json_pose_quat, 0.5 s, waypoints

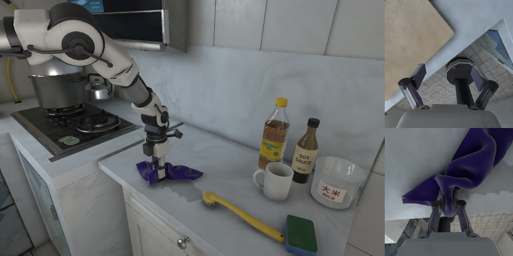R 382 -724 24, 0 0 -100, -75 -67 0, 15. L 679 248 188, 0 0 -100, 0 -100 0, 96. Camera -262 -792 497, 90 -7 -42, -7 -100 1
{"right": {"position": [0.382, -0.724, 0.024], "rotation": [0.002, 0.913, -0.409, -0.001], "gripper": 0.015}, "left": {"position": [0.679, 0.248, 0.188], "rotation": [0.001, -1.000, 0.000, 0.000], "gripper": 0.096}}

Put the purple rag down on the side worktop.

{"right": {"position": [0.389, -0.716, 0.021], "rotation": [0.000, 0.913, -0.407, -0.002], "gripper": 0.008}, "left": {"rotation": [0.000, -1.000, 0.000, 0.000]}}
